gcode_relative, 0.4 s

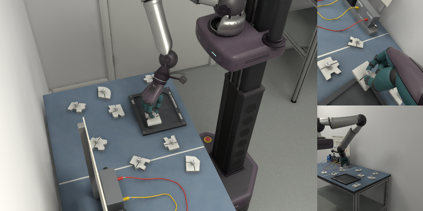R 390 48 118, -1 10 -100, 93 38 2, 1, tips 15 38 123, 19 63 125, 6 43 74, -10 40 66, -22 39 60. Camera 854 1059 1378, -29 -61 -74, -90 43 0

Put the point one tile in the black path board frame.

G91 G1 X-77.9 Y-19.5 Z-37.8 A4.9 B1.5 C-0.8 S0.0
